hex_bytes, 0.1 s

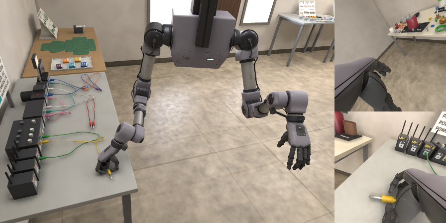R -227 898 744, 14 94 -32, -97 6 -23, 13, tips 15 27 108, 23 66 109, 5 43 74, -11 40 66, -27 38 59. L 511 635 651, 0 100 0, -1 0 100, 96, tips 15 12 123, 26 -106 124, 5 -106 125, -16 -106 122, -40 -102 103. Base. Camera 897, 4 57 82, 100 -6 0

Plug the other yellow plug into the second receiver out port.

8017F680D800800800DD1800800800800800800800800800800800800800800800800800800800800800000800800800800800800800800800800800800800800800800800800
